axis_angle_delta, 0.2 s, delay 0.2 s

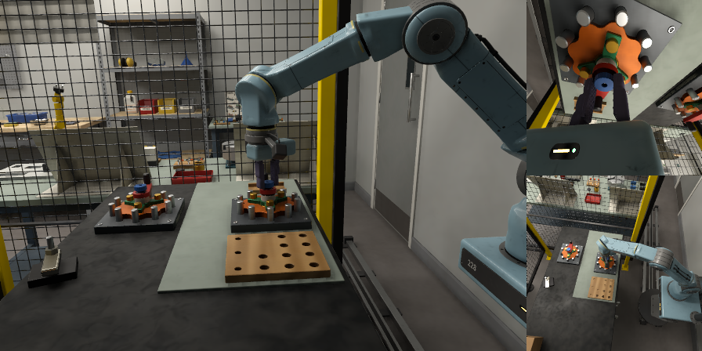R 646 -97 83, 0 0 -100, 85 52 0, 26. Base. Camera 683 694 318, -5 -96 -27, -100 6 -3

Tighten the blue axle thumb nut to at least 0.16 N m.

position: 0.1 -0.4 0.1; rotation: 0.00 0.00 -1.00 17.6; gripper: 0.0
base: 0.0 0.0 0.0
